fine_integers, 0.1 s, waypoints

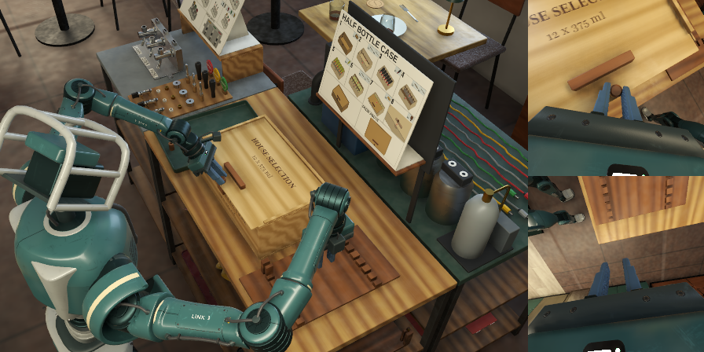R 481 -351 385, -1 0 -100, 99 -12 -1, 24. L 530 183 186, 39 -42 -82, -74 -67 0, 20. Base. Camera -102 -911 1483, 41 56 -72, 81 -59 0
48087,-35062,38468,-23439,-20862,54,2446,52995,18293,18593,25482,-11243,8032,2035,0,0,0

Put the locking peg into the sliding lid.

48146,-35029,38455,-23490,-20752,-72,2446,52998,18300,18240,25459,-11224,8024,1060,-20,-36,0
